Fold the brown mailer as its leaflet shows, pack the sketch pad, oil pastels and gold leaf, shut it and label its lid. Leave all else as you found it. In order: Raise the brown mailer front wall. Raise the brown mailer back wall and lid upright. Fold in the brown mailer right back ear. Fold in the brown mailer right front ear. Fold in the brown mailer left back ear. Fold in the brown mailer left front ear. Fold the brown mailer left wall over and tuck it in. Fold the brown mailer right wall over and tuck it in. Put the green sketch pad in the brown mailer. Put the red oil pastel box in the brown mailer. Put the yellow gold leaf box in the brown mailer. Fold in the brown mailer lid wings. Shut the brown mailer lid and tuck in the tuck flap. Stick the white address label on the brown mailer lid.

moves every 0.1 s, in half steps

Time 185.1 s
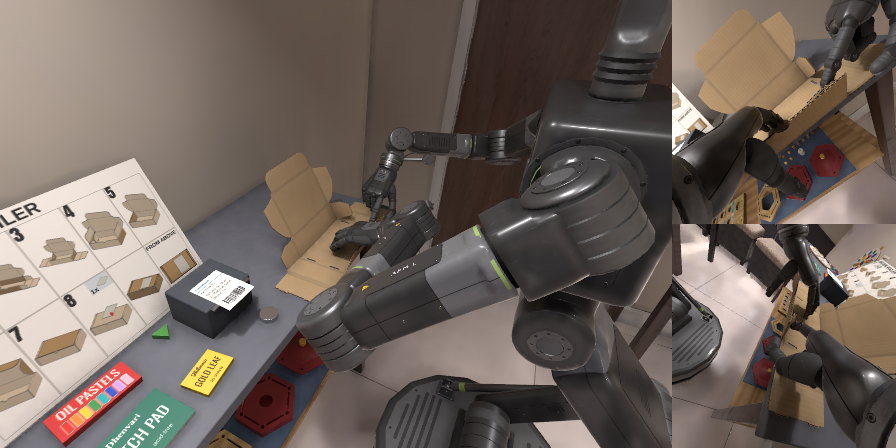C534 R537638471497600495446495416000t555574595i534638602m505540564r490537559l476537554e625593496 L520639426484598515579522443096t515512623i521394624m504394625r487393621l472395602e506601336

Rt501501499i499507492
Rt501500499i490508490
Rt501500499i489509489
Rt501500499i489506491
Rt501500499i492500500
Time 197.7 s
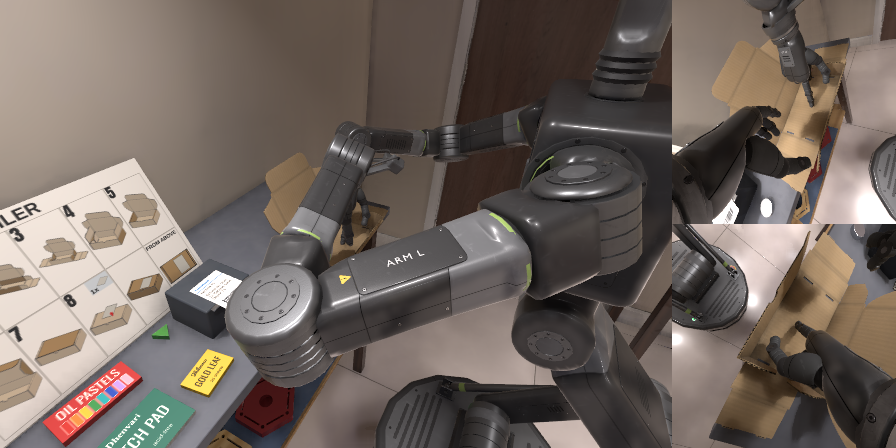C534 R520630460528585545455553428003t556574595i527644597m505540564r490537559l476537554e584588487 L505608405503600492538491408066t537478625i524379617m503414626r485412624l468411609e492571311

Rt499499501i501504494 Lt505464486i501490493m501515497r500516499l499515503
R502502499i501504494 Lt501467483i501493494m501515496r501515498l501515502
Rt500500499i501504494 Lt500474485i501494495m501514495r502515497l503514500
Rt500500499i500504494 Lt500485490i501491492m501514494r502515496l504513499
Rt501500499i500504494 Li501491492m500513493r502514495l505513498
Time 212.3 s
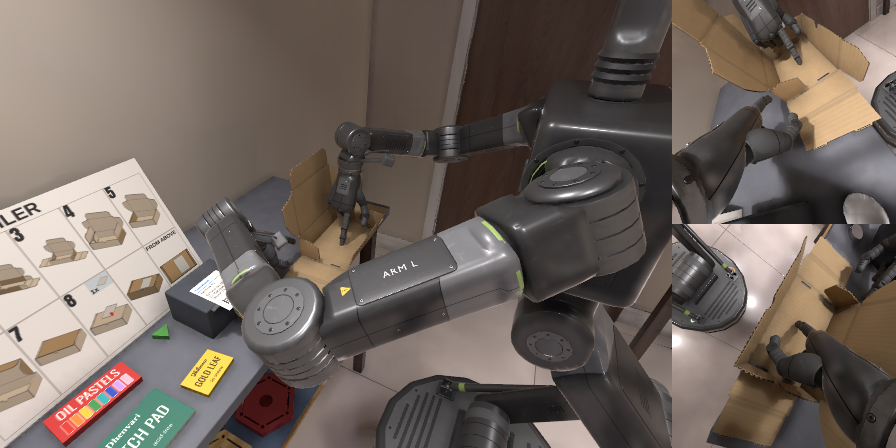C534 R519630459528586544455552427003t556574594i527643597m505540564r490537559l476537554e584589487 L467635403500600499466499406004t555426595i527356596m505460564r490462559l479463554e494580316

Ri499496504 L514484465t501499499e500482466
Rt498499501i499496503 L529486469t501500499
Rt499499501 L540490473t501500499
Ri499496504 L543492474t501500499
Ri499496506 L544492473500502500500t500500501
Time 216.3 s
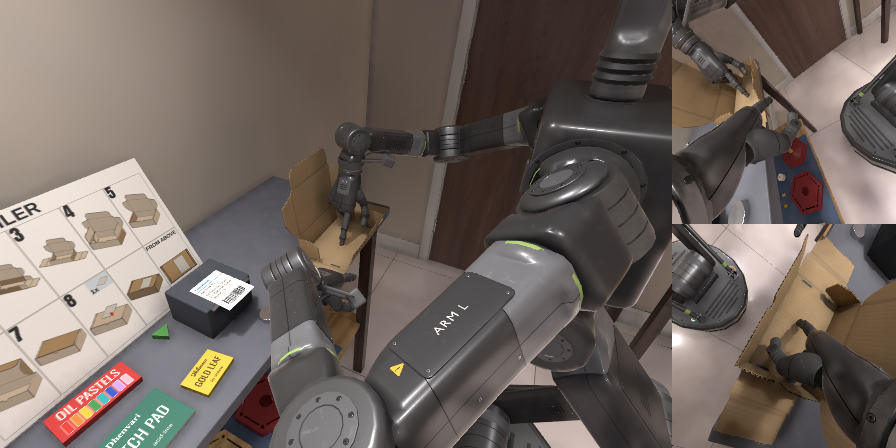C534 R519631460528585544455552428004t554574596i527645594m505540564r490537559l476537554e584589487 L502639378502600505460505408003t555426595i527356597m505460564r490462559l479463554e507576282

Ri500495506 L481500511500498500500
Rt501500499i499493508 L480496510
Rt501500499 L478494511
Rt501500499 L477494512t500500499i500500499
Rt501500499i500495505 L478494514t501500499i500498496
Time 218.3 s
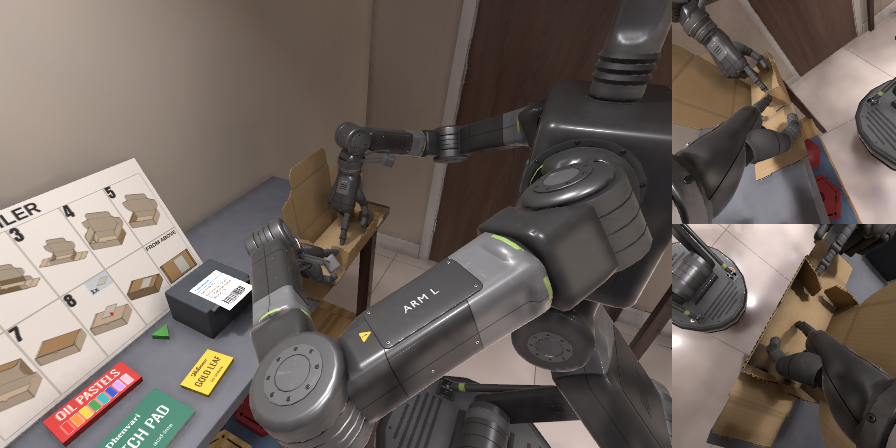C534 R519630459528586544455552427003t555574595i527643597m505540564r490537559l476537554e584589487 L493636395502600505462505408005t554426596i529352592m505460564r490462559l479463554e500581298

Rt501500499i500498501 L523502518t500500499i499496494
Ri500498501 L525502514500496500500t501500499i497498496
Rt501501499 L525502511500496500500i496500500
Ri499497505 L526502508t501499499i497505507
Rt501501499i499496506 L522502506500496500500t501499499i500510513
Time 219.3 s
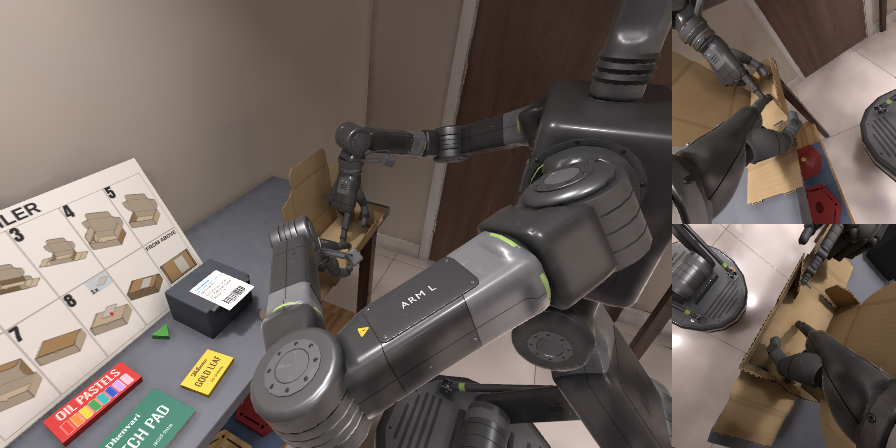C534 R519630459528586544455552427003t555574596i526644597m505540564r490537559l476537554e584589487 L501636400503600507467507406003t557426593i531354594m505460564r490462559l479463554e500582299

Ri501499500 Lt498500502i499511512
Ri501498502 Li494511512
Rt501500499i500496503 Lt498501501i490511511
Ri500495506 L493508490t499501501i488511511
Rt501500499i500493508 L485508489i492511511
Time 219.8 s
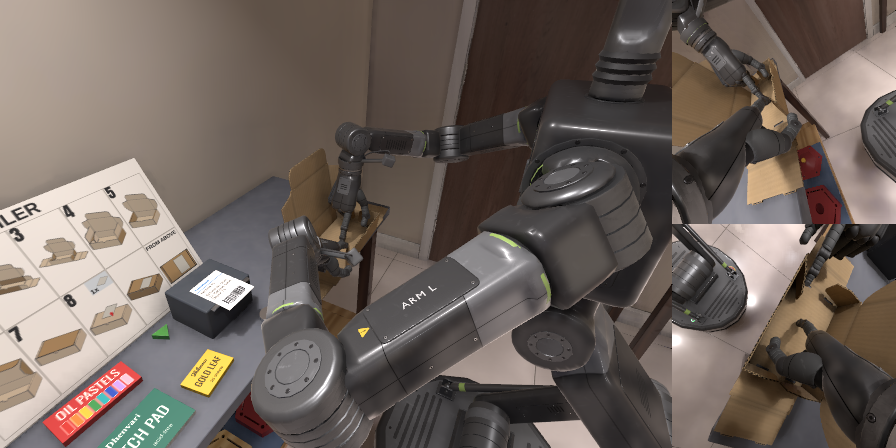C534 R519631460528585544455552428004t555574595i527645595m505540564r490537559l476537554e584589487 L501636400503600507466508406004t554426595i521355595m505460564r490462559l479463554e500582299

Rt501500499i500496506 L475506486494502502500i500510511
Ri500496506 L469504485494504502500i510511512
Rt501500499i499495507 L469502478t501500499
Ri499494507 L474502472494502502500i510510510
Rt501501499i499499501 L483504463494500502500i510509509
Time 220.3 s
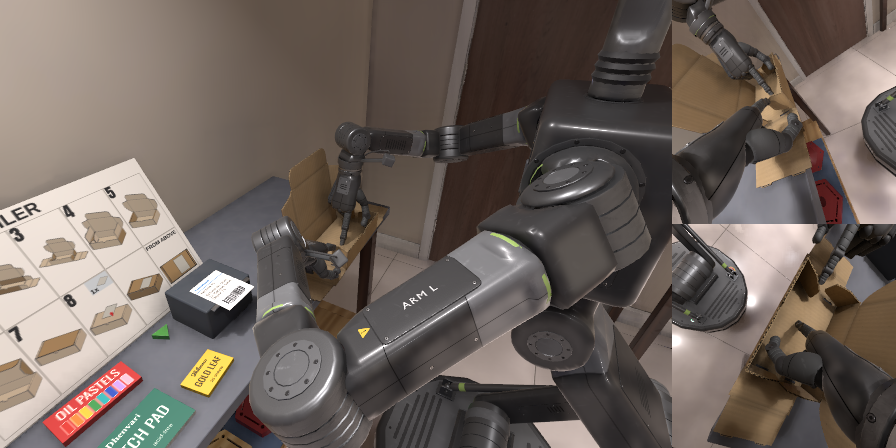C534 R519630460528586544455552427003t556574594i527644597m505540564r490537559l476537554e584589487 L494635397503600507467507406003t555426595i520356597m505460564r490462559l479463554e500580297

Ri499503496 L495508459494498502500t501499499i510509509
Ri499504494 L506510456495498504500i510509509
Rt498499502i498504494 L514512458495498504500t501499499i510509508
Rt498499502i496504494 L525512462496494501500t501500499i510509508
Ri494504494 L539512469496490501500t501500499i510508508
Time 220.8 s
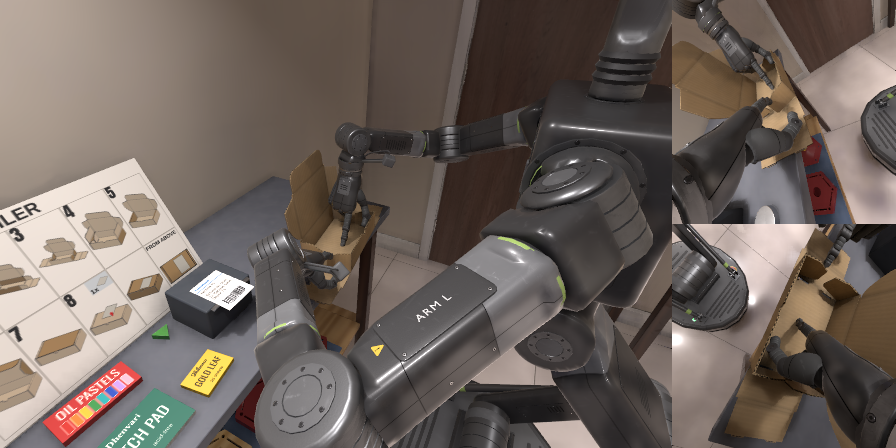C534 R520631460528585544456552427005t555574595i529647592m505540564r490537559l476537554e584589487 L494635389503600507473508404002t556425594i525358598m505460564r490462559l479463554e503578289

Rt498499500i493504493 L552510472496488501500t501500499i511506506
Rt500495502i493503494 L556510475494488502500t500500501i510505505
Rt502491504i495502497 L556510475494486502500t498500502i508504504
Rt503490504i497500499 L554510478494486502500i505505505
Rt498500499i499498504 L554510486496484501500t498501502i502506506
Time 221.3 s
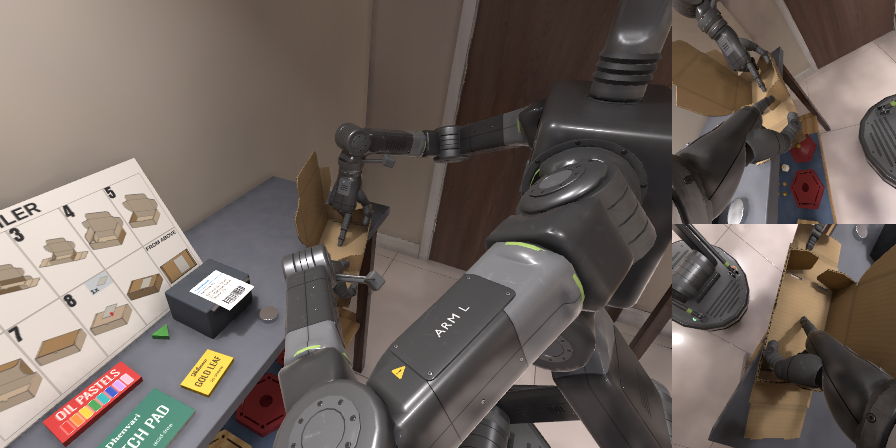C534 R520631460528585545456553428015t556566599i523652585m505540564r490537559l476537554e584589487 L505637383502600507486508401001t555426595i534360600m505460564r490462559l479463554e509576280

Rt495508495i503491512 L544502500500484503500i495499499
Rt498509495i506490514 L543502511501482502500i494496496
Ri508489513 L541502522501482502500i495496496
Ri508489513 L535500524500482500500t500500499
Rt501501500i505488512 L525498521500486500500t501500499
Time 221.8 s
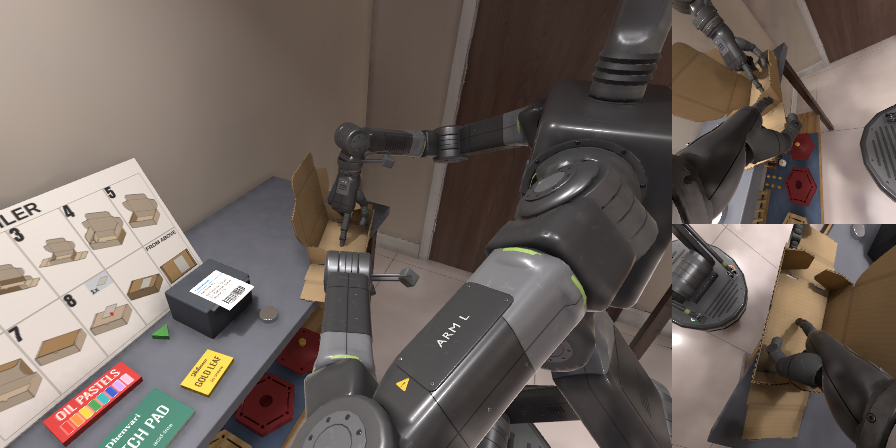C534 R519631459528585545455553428004t553574594i531645594m505540564r490537559l476537554e584589487 L515638385500600508500508400003t554427596i527357598m505460564r490462559l479463554e511580280

Rt502500500i500489512 L515496514500490500500
Ri495489511 L507498510t501499499i500499499
Ri490490510 L500498507500496500500i501499498
Rt501500500i488491509 L494498509t501499499i501498497
Rt501500500i488493507 L493498510500496500500t501500499
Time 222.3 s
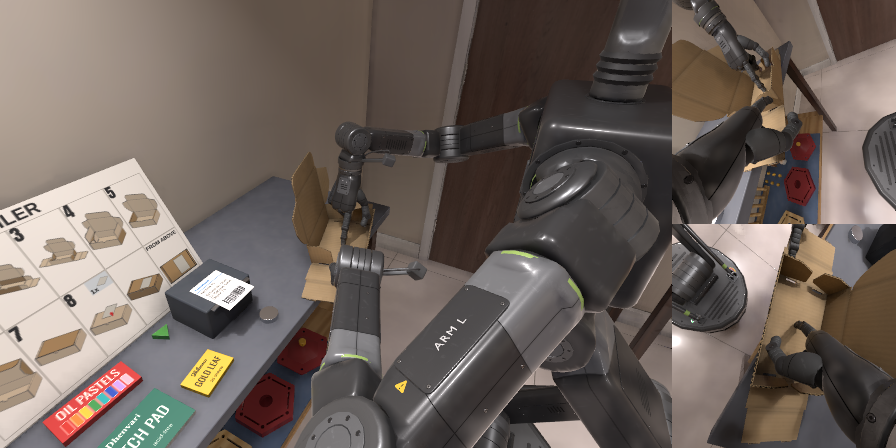C534 R519630459527586544455552427001t555574594i528642599m505540564r490537559l476537554e584589487 L516638387500600508505508400002t556426594i527357597m505460564r490462559l479463554e511583282

Rt501500500i489495504 L491496511500496500500t501500499i500499499
Rt501500499i493497502 L493496510500494500500t501500499i500500501
Rt501500499i496499500 L493496510500494500500t500500501i499501502
Rt500500501i502501499 L495496506500494500500t498501502i499502503
Rt498500502i507502498 L496496505i499501500
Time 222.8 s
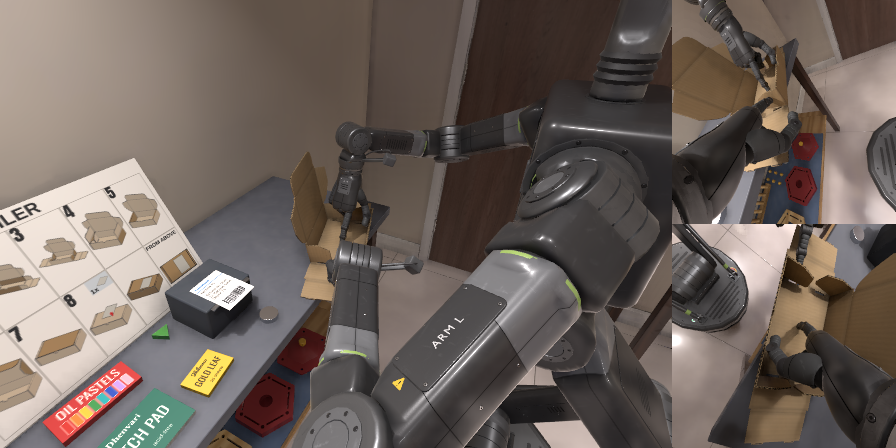C534 R520630460527586544456552427002t557574593i523643597m505540564r490537559l476537554e584589487 L515637390500600509510509401002t556426594i526357598m505460564r490462559l479463554e510584284

Ri510502498 Li500498498
Rt498499502i511500499 Lt499500501i501496495
Ri510499501
Ri507497503 Li502496494
Ri501495505 Li502496494
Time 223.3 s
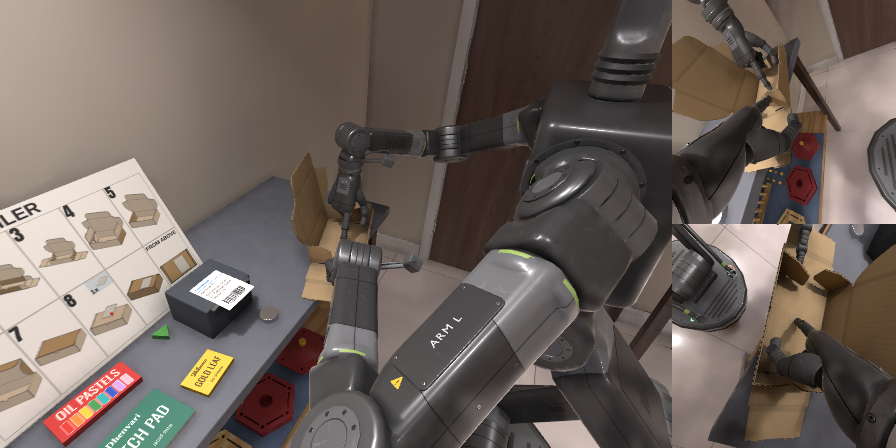C534 R519631460528585544454552428004t554573596i532645595m505540564r490537559l476537554e584589487 L514637390500600508511508401004t554426596i527354594m505460564r490462559l479463554e510585284

Ri496496505 L503500498500498500500t501500499i502496494
Rt501501499i492495505 L508502494501496502500i500496494e503496493
Ri488494507 L515506487501492502500t501500499i499496494
Ri488493507 L523508481503490500500t501500499i499501501
Rt501500499i488492507 L525514477503486500500i500503505
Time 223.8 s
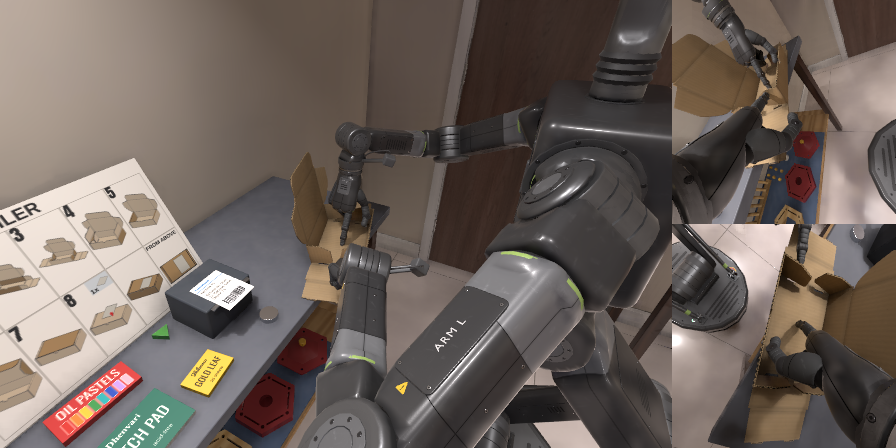C534 R520630459528585544456552427003t555574595i525644597m505540564r490537559l476537554e584589487 L517638388499600509515510402006t555426595i527350588m505460564r490462559l479463554e512584281

Rt501500499i491492507 L521518478506480501500t501499499i500506508
Rt501500499i497493507 L515524479507474503500i500505506
Rt501500499i503495506 L511524482510472503500t501499499
Rt501500499i508495506 L513524483511472505500t500501500
Ri511496505 L511524485509472506500t498501502
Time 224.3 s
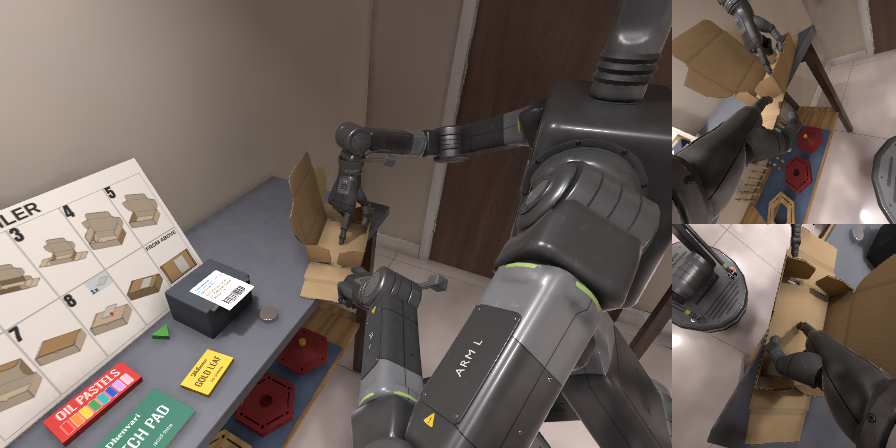C534 R519630459527586544455552427002t557574594i523643598m505540564r490537559l476537554e584589487 L520643383495599515533516407002t557425593i527357596m505460564r490462559l479463554e521588275

Ri511496504 L511528487508472504500t498501502
Rt498500502i511496503 L509528489508472504500t498500501
Ri510503494 L507528490511472505500t499500501
Ri505504494 L505532494509474506500
Rt498499501i498505494 L499534498509476506500
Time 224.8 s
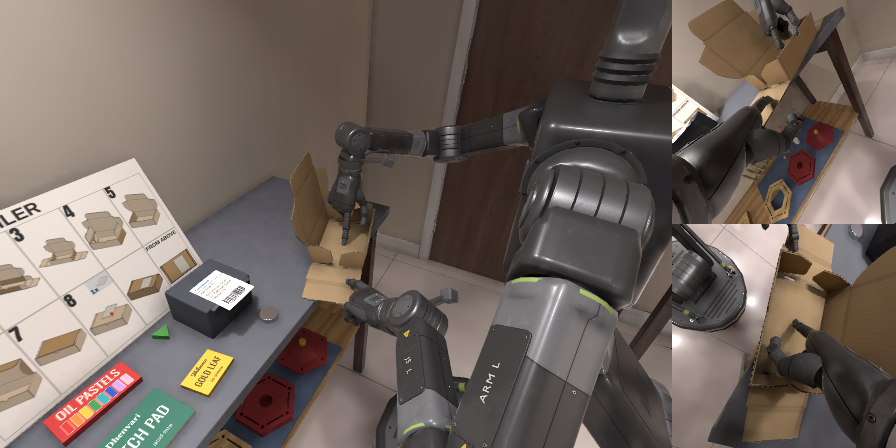C534 R519630460528585544454552428003t555574595i534644596m505540564r490537559l476537554e584589487 L522650380487597521553525419003t554426596i528356595m505460564r490462559l479463554e533596272

Rt499499501i491505494 L494538502507476507500i499501502
Ri489505493 L488538501505478506500t501500499i497504506
Rt500500499i489504493 L483528507502482503500i494506508
Rt501501499i491503493 L477516512t501500499i492510513
Ri497504494 L475512513495492496500t501500499i491510513
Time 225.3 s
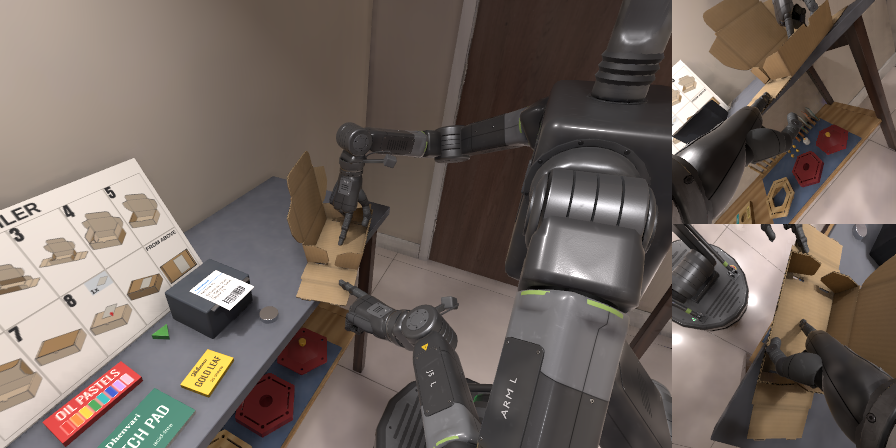C534 R520631460528585545455553428006t554574595i520649590m505540564r490537559l476537554e584589487 L520654382479594526562534429006t555426595i527350588m505460564r490462559l479463554e541603274

Ri505504494 L477512509t501500499
Rt498500499i512501498 L486512505i496510513
Rt500500499i511495507 Lt501500499i500510513
Rt501500499i510490514 Li504510513
Ri509489513 Lt501499499i507511513
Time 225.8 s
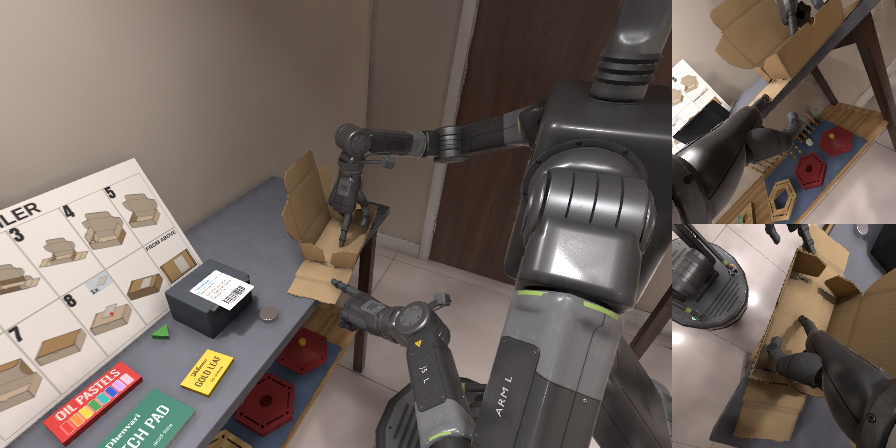C534 R520631460528584545455554428006t554574594i530650588m505540564r490537559l476537554e583589487 L517654383478594526563534430006t556426594i525351589m505460564r490462559l479463554e541605275

Rt502500500i505489513 Lt500499500i509511513
R504506505i499489512 L500508500t498500502i508511513
R504510505t501500500i492490511 L501500502
Rt501500499i488491510 L502490503t498501502i503511513
R503512508i488493508 L501482504i499510513
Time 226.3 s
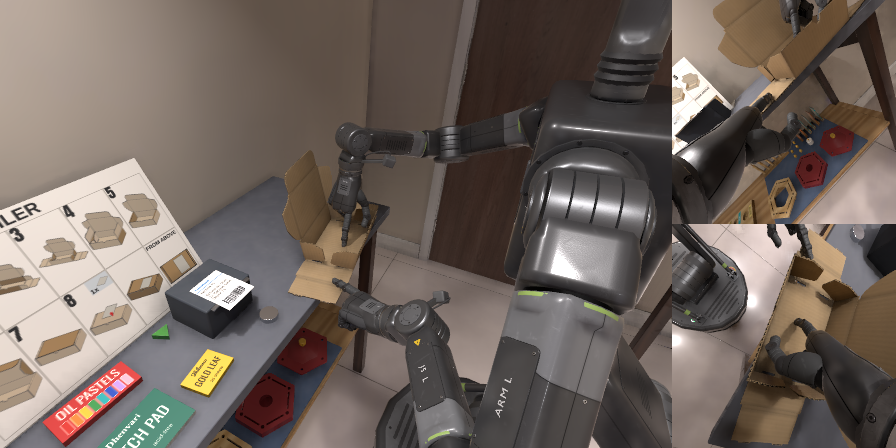C534 R520631459527586544455552427003t557574594i531644595m505540564r490537559l476537554e584589487 L516653383478594526564533431004t555426595i531353592m505460564r490462559l479463554e540604275

Rt500500501i488495506 L501476504i495511512
Rt498500502i488496505 L501472502i492509509e480488502
Ri488496505 L508478497496504498500i491504504
Rt498499501i490494507 L516488491497508500500t501500499i493499498
Rt498499501i495491509 L521496488497512500500i500495495
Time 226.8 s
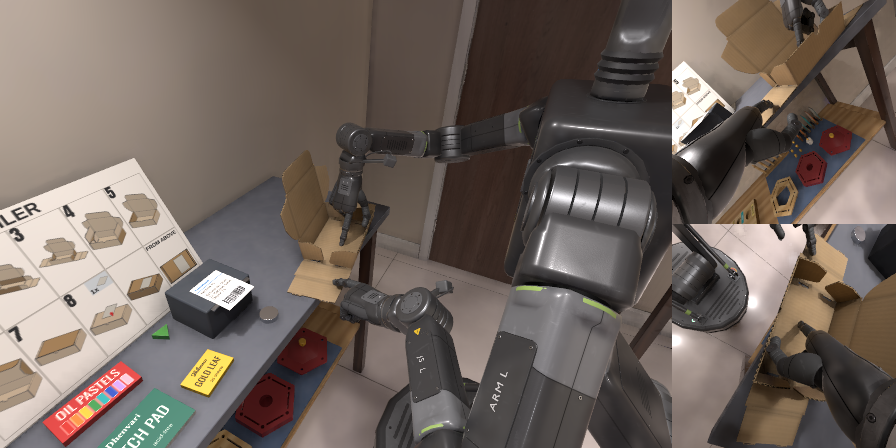C534 R520631459527586544456551426004t555574595i522645595m505540564r490537559l476537554e584589487 L518648383480595524563531429001t554426596i521362602m505460564r490462559l479463554e537602275

Ri500496504 L522498486498514501500t501500499i505495495
Ri504499501 L522498489500514500500t501500499
Ri508497503 L525500490500514500500i503499499
Rt501501499i509494506 L520506490499512498500t501500499i502500499
Ri508492508 L517514493499508498500t501499499
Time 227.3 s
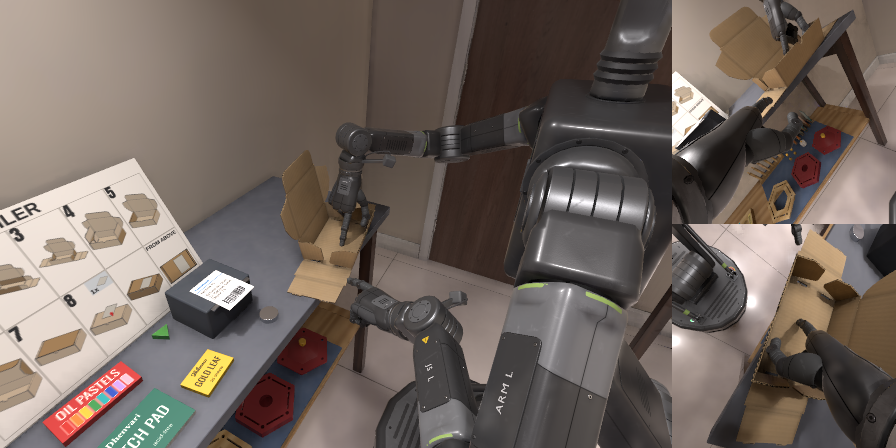C534 R519631460527586544455551427005t554573596i528646594m505540564r490537559l476537554e584589487 L524648380482595525555531422003t556426594i526357597m505460564r490462559l479463554e537597270

Ri505490511 L509524496500506500500
Rt501500499i502489511 L507530500
Ri499489511 L500532503t498501502
Rt501500499i496489511 L495532506503498500500
Rt501500499i494490510 L487528509503496500500
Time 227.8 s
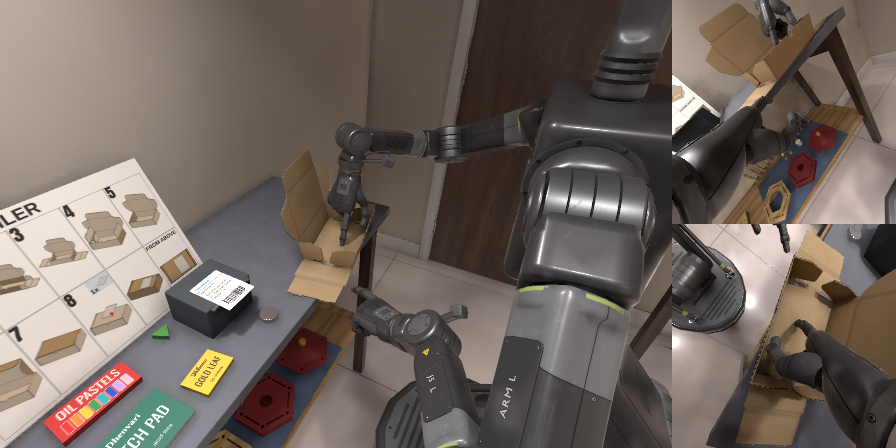C534 R519631459527586543454551427003t555574594i529643596m505540564r490537559l476537554e584589487 L525655379483595526553531421003t555426595i527357597m505460564r490462559l479463554e540599270

Rt501500499i493491509 L482522513503496500500t499500501e502516513
Rt501500499i492492508 L478512514501494502500
Rt501501499i493493508 L473506514502494503500
Rt500500501i495494507 L478500514501492502500
Rt498500502i498493508 L479500512501494502500t501500499
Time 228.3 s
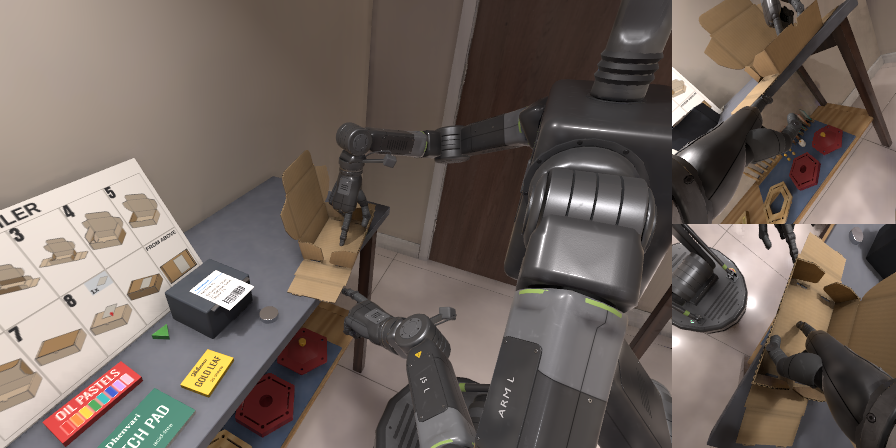C534 R520631459527586543455551426003t557575593i524644596m505540564r490537559l476537554e584589487 L520658382480594527556534424003t554426596i527357597m505460564r490462559l479463554e540602273

Ri500493507
Rt498499502i503495505 L494500505t501500499
Ri505497503 Lt501500499
Ri505496504 Lt501500499
Ri505495505 Lt501500499
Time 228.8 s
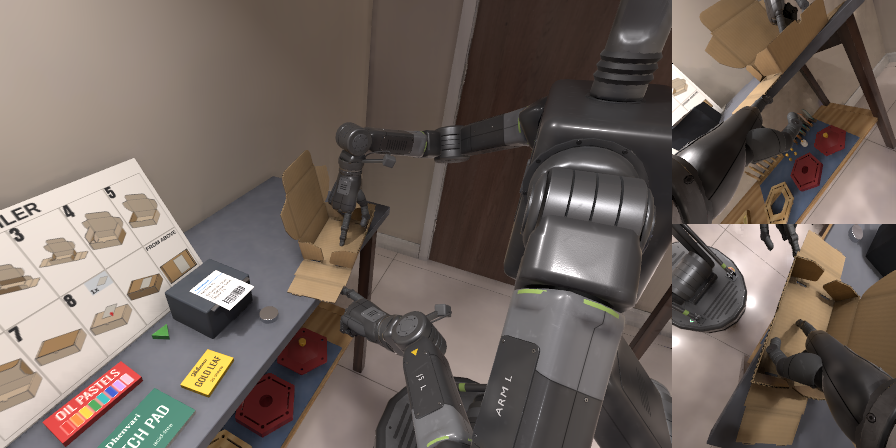C534 R519631459527586543455551427004t554573596i527645595m505540564r490537559l476537554e584589487 L518658383480594527557534425003t556426594i527357597m505460564r490462559l479463554e540603274

Ri503493507 L501498502
Rt501500499i501491509 L502494503t501499499
Ri499490511 L504490505500498500500
Rt501501499i497492509 L503486508t500500501
Rt501501499i496493508 L500482507t498501502
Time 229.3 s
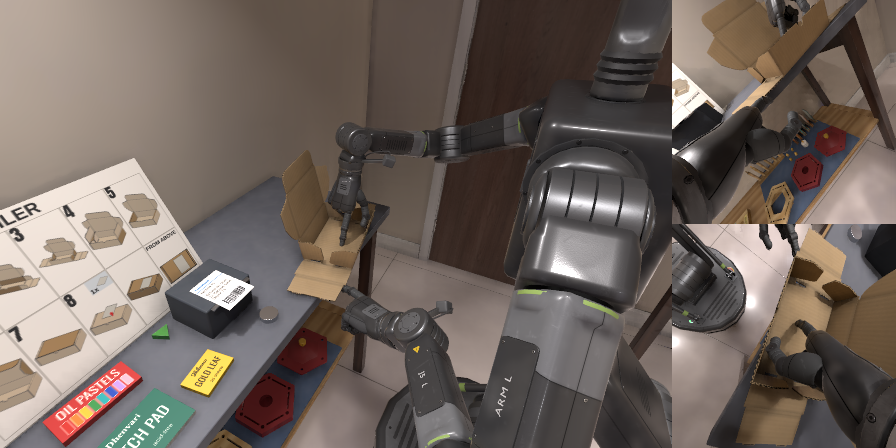C534 R519631459527586543454551427003t555574595i528644596m505540564r490537559l476537554e584589487 L519656383479594527558534426002t557425594i527357597m505460564r490462559l479463554e540603274

Ri495492509 L496480505i499501502
Rt501500499 L494478502500502500500i499503504
Rt501500499i496491509 L491478501500504500500t499500501i500503504
Rt501500499i498491509 L490478500499506498500i500499500
Rt501500499i499492508 L488478501499508498500i500495494
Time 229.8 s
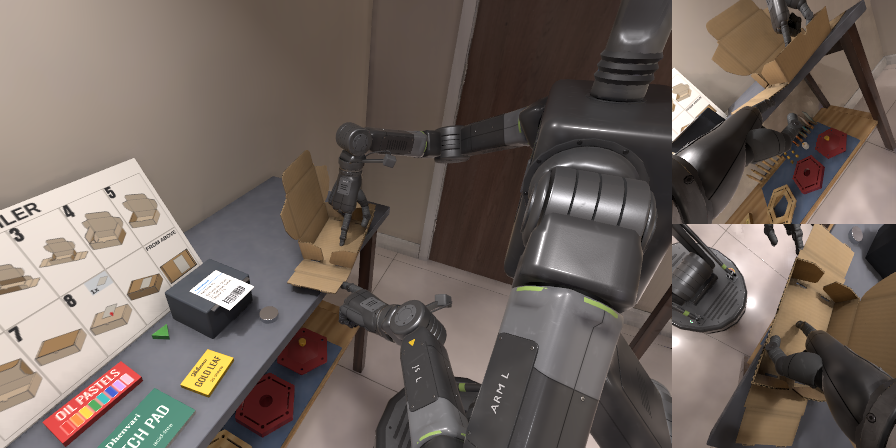C534 R519631459527586543455551427003t557574593i525644597m505540564r490537559l476537554e584589487 L517652383481594527556533424001t554426596i527361602m505460564r490462559l479463554e537601274

Rt500500501i500492508 L487478502499510498500i499491490
Rt498500502i502492508 L487478502497514500500t501500499i498494492
Ri503492508 L485478503496516498500i498493491
Rt498499501i503492508 L482476506496520498500t501500499i499495492
Rt499499501 L479478508496520498500t501500499i501497495
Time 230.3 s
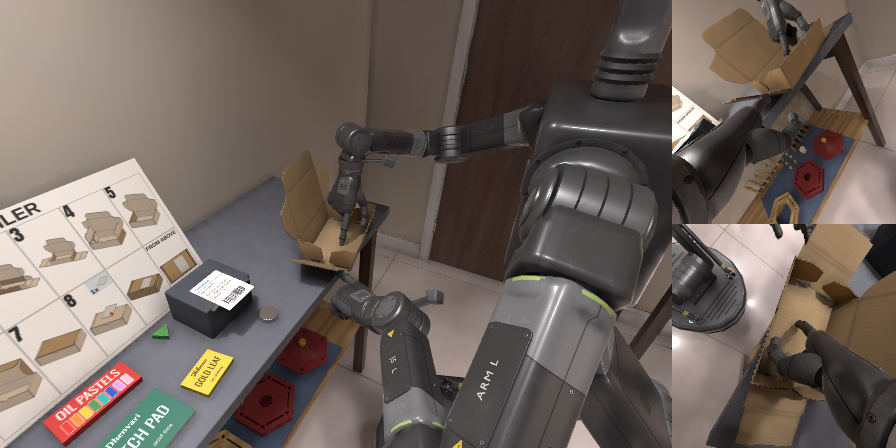C534 R519631459527586543454551427003t554574595i527644597m505540564r490537559l476537554e584589487 L514647384485595526546530416004t555426595i525354593m505460564r490462559l479463554e529594273

L480478510496522498500t501500499i502499499
L483478510495522496500t501500499i504502503
Ri500492508 L480478510495522496500i505504506
Rt501501499 L481482511496520498500t501500499i505506507
Ri499492509 L483484515496520498500t500499500i504504505
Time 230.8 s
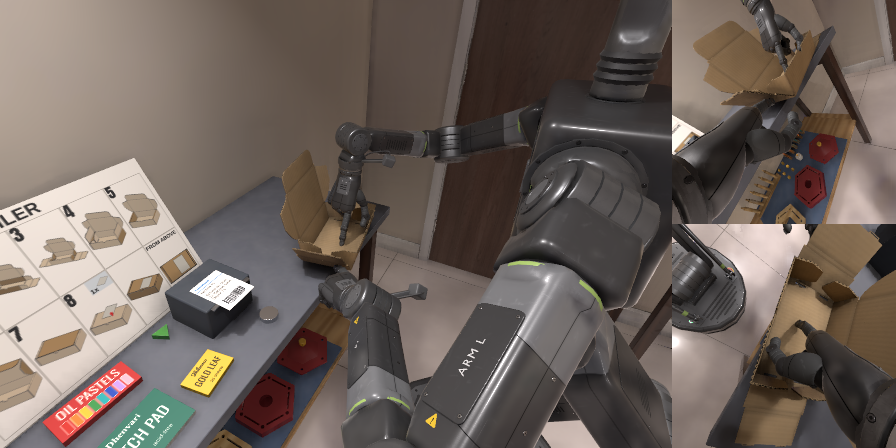C534 R519631459527586543454551427003t555574595i528643597m505540564r490537559l476537554e584589487 L509643385491596525532527409001t557426593i529361602m505460564r490462559l479463554e520586274

Ri498492509 L487484517496518498500t498500501i501500499
Rt501500499i497492509 L487484517494518499500i499495494
Rt501500499i497494506 L490484517494516499500t498501502i496495494
Rt501500499i498498502 L492488516496512498500i494493492
Rt501500499i499500499 L494490512497508500500i494491490
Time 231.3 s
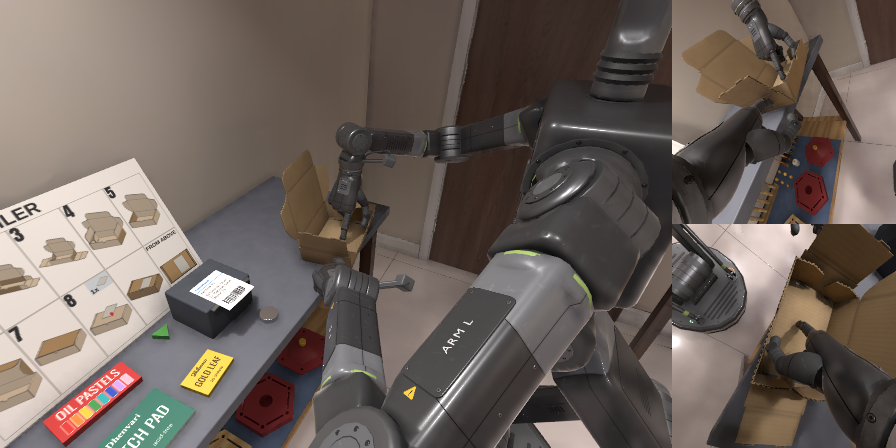C534 R519631459527586543455551427003t556574594i526644596m505540564r490537559l476537554e584589487 L507640388496597522520523405001t554426596i523360600m505460564r490462559l479463554e513581278

Rt501500499i500500499 L497496507i497490487
Ri501498501 L501496504500502500500i503490487
Ri501496505 Lt501500499i509493490
Rt498500502i501493508 Li512499498
Ri501496506 Li511505505
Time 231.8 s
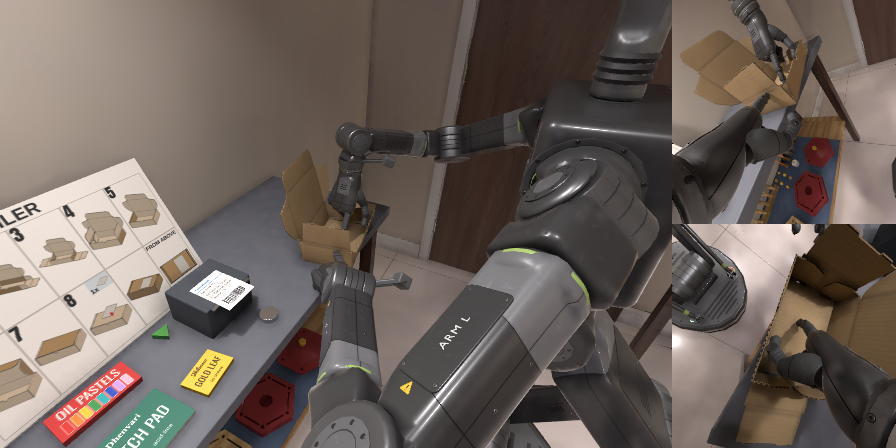C534 R519631460527586543455551427003t556574594i527645594m505540564r490537559l476537554e584589487 L507639389496597522519522404006t555426595i529351589m505460564r490462559l479463554e512580279

Ri501496506 L501498502t501500499i510508509
Rt498499501i500496506 Li506511513
Ri499493508 Lt501499499i502510512
Rt500500501i499496505 L505508494496500501500t501499499i497511512
Rt501500500i499499501 L509512486i494511512
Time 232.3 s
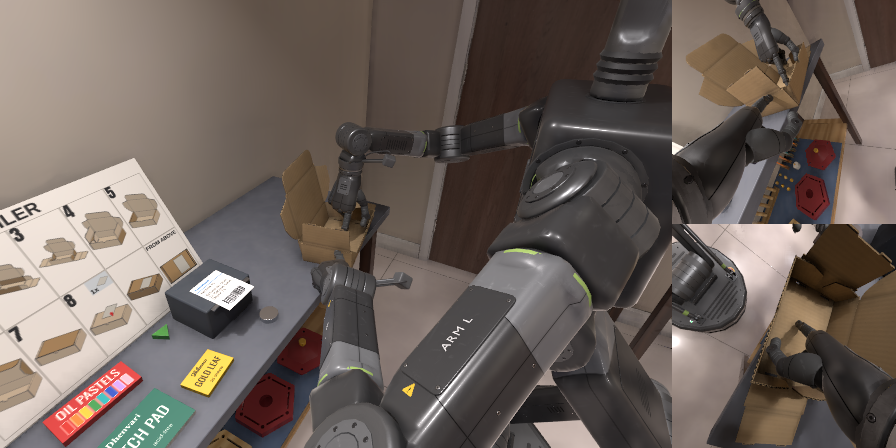C534 R519631459527586543455551427004t554573596i527645596m505540564r490537559l476537554e584589487 L507638389496597524520525405003t556425594i529355595m505460564r490462559l479463554e512580278

Ri499501498 L510518476493496500500t500500501i492511511
Rt501500499i500504494 L512522469490494500500t498501502i492511511
Ri500504494 L517526468i496511512
Ri501504494 L522530472489494498500t498501502i503512512
Rt501501499i502504494 L526530478492494499500i510510511
